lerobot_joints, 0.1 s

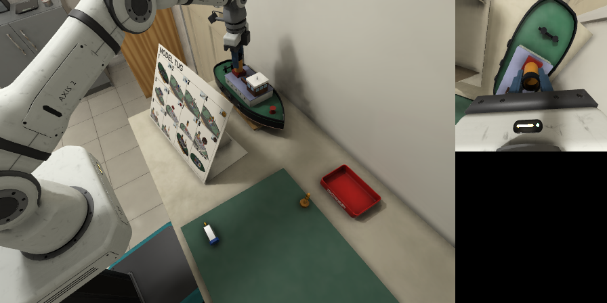R joints -18 65 50 0 66 79, 754 224 168, -1 0 -100, 88 48 -1, 30. Torso joints 604. Base. Camera 307 -386 675, 28 50 -82, 79 -60 -10
{"j1.pos": -17.8, "j2.pos": 64.9, "j3.pos": 49.5, "j4.pos": 0.2, "j5.pos": 66.0, "j6.pos": 79.3, "grip.pos": 27, "t1.pos": 604.1, "forward.pos": 0.0, "left.pos": 0.0, "turn_left.pos": 0.0}

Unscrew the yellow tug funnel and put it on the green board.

{"j1.pos": -17.6, "j2.pos": 65.1, "j3.pos": 49.2, "j4.pos": 0.4, "j5.pos": 65.9, "j6.pos": 51.0, "grip.pos": 22, "t1.pos": 604.0, "forward.pos": 0.1, "left.pos": 0.0, "turn_left.pos": 0.0}
